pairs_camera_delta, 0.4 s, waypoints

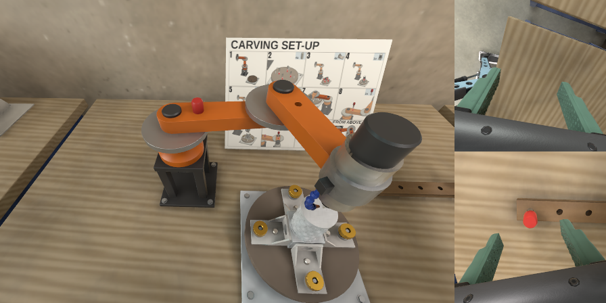R 597 39 451, 0 65 76, -97 18 -15, 72. L -484 125 237, 0 64 77, -7 -77 64, 72. Base. Head 0 50. Camera 468, 0 -64 -77

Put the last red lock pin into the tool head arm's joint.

R: position x=+0 y=+20 z=+16 rotation rx=+0.4 ry=-0.4 rz=-0.5 grip=-36 | L: position x=+0 y=+0 z=+0 | base forward=+0 left=+0 turn_left=+0.0 | head pan=+0.1 tilt=+0.0
